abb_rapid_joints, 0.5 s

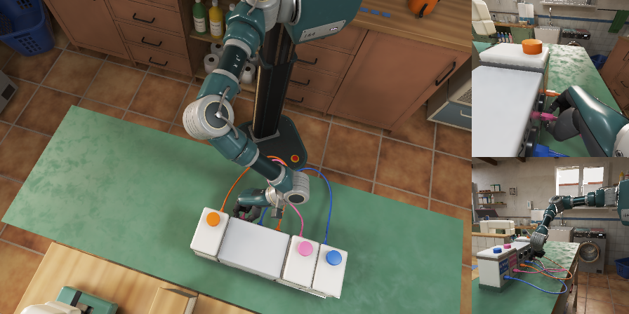R joints 85 43 -123 91 -116 97 23, 505 -354 949, 38 -38 -85, -71 -70 0, 3, tips 11 35 123, 16 61 125, 7 45 63, -10 43 56, -22 41 51. Torso joints 830. Base. Camera 696 -439 1945, -37 12 -92, 31 95 0
MoveAbsJ [84.8,42.6,-122.8,90.7,-116.5,97.0,23.1], vmax, fine, tool0;
g_MoveTo 2.9;
Set_thumb [10.8,35.1,122.8];
Set_index [15.5,60.5,125.3];
Set_middle [6.9,45.5,62.8];
Set_ring [-10.0,43.3,55.9];
Set_little [-21.7,41.3,51.2];
Set_torso [830.3];
Set_base [0.0,0.0,0.0];

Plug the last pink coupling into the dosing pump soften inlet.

MoveAbsJ [85.2,42.6,-122.5,89.6,-116.7,96.9,22.2], vmax, fine, tool0;
g_MoveTo 0.0;
Set_thumb [21.6,69.5,105.6];
Set_index [24.5,20.8,102.5];
Set_middle [6.8,44.6,63.5];
Set_ring [-10.2,43.5,55.6];
Set_little [-21.3,41.3,51.2];
Set_base [0.1,0.0,0.0];
